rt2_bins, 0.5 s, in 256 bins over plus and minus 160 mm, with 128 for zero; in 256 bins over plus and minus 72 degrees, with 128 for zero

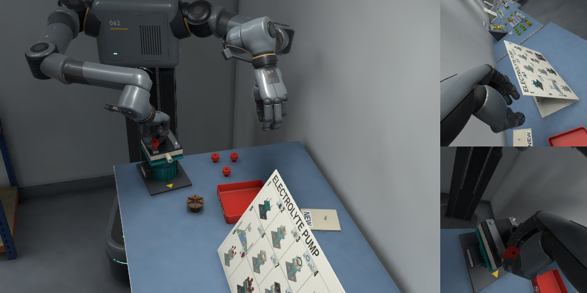R 480 85 179, -1 0 -100, -88 47 1, 19, tips 17 28 123, 25 63 124, 6 64 124, -13 42 57. L 655 397 367, -1 0 -100, -94 -34 1, 24, tips 17 -26 124, 25 -67 124, 6 -67 124, -13 -41 66. Base. Camera 1760 263 1066, -82 1 -58, 0 100 2

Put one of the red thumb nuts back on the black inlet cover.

0 128 128 128 128 128 77 244 128 128 128 128 128 128 128 128 128 128 128 128 128 128 128 128 128 128 190 128 128 128 128 128 128 128 128 128 128 128 128 128 128 128
